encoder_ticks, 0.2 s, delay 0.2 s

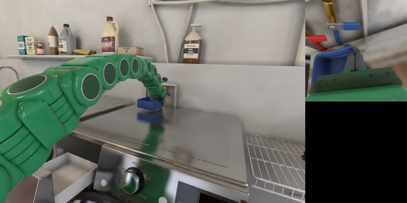R joints -3 21 -2 8 -8 14 -161, 1039 71 1051, 72 -2 -69, -10 -99 -8, 6. Camera 99 -320 1263, 88 43 -20, 45 -89 4
2011,2284,2024,2134,1963,2206,218,6

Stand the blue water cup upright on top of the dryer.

2030,2239,2024,2201,1966,2166,225,0
